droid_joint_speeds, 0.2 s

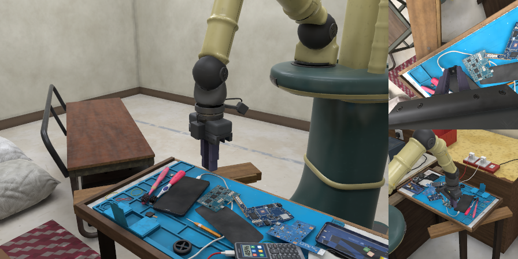R joints -36 54 6 100 -10 26 19, 449 325 58, 0 1 -100, -48 88 1, 18. Torso joints 655. Camera 554 1034 419, -9 -93 -35, -100 10 -1

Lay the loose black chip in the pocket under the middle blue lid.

[0.01, 0.01, -0.04, -0.27, 0.31, 0.14, 0.36, 0.88, 0.000]
